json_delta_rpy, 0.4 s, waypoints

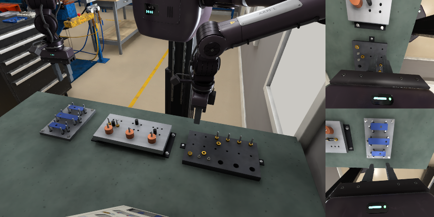R 403 -282 183, 0 0 -100, 34 -94 0, 34. L 302 245 115, 0 -1 -100, -97 -23 0, 16. Base. Camera 824 395 571, -69 -38 -61, -49 87 0

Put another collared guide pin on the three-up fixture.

{"right": {"position": {"x": 0.1, "y": -0.1, "z": -0.1}, "rotation": {"roll": -0.1, "pitch": 0.0, "yaw": 0.0}}, "left": {"position": {"x": -22.1, "y": 58.2, "z": -5.3}, "rotation": {"roll": 0.3, "pitch": 0.1, "yaw": 0.0}}, "base": {"forward": -0.1, "left": 0.1, "turn_left": 0.0}}
